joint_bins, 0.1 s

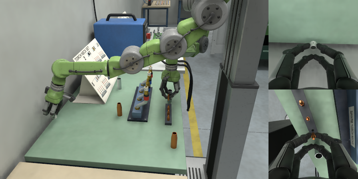R joints -59 -58 70 93 131 133 -151, 201 2 69, 0 0 -100, 95 -33 0, 7, tips 19 -11 147, 18 12 147, -18 6 146, -18 -6 145. L joints 3 47 9 34 158 79 65, 761 224 64, 37 0 -93, 0 100 0, 14, tips 18 15 146, 18 -15 146, -18 -5 146, -18 6 146. Torso joints 733. Base. Camera 230 1089 652, 13 -88 -45, -99 -13 -3

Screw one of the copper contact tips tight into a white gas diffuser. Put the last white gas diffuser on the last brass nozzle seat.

128 129 127 129 128 128 128 0 128 128 128 128 128 128 128 128 128 128 128 128 128 128 129 126 129 127 128 0 128 128 128 128 128 128 128 128 128 128 128 128 136 128 128 128
